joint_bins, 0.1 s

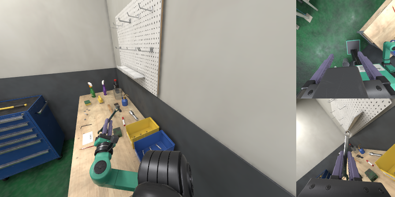R joints -20 19 -3 121 -78 -74 -52, 394 -425 337, 46 -88 14, -58 -41 -70, 13. L joints 168 22 -135 69 153 -115 33, 386 198 608, 0 0 -100, 0 -100 0, 80. Torso joints 941. Camera 77 -88 701, 24 -85 -47, -96 -27 0

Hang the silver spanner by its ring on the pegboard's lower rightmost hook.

149 123 129 122 124 116 104 0 128 128 128 128 128 128 128 255 128
